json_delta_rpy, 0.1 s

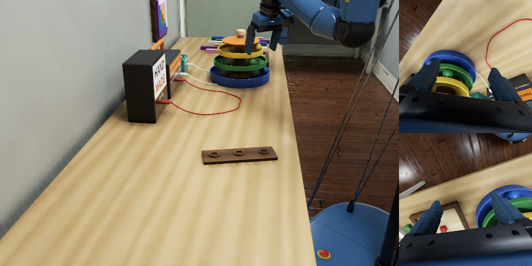R 545 -133 142, 0 0 -100, -53 85 0, 94. L 429 153 173, 25 -6 -97, 23 97 0, 94. Base. Camera -412 1171 495, 68 -59 -44, -66 -75 -1

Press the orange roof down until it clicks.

{"done": true}
